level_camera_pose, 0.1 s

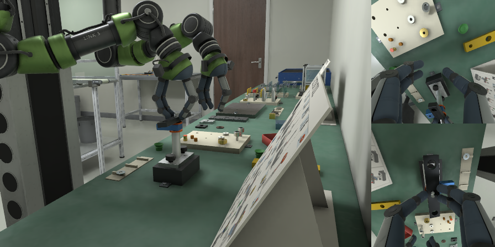R -30 147 747, -3 100 3, -92 -3 39, 17, tips 0 -19 144, 12 16 144, -12 15 145. L 80 152 882, 0 100 0, 60 0 -80, 37, tips 0 27 145, 12 -26 146, -12 -27 147. Base. Camera 313, -1 23 97, 100 3 0
R492537437497600503408497539017t500500500i500500500m500500500 L520538471500600500560500420037t500500500i500500500m500500500 B500500500

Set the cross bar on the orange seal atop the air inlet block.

R492538437497600502408497539021t500498500i500504501m500504501 L520538471500600500560500420038t500501500
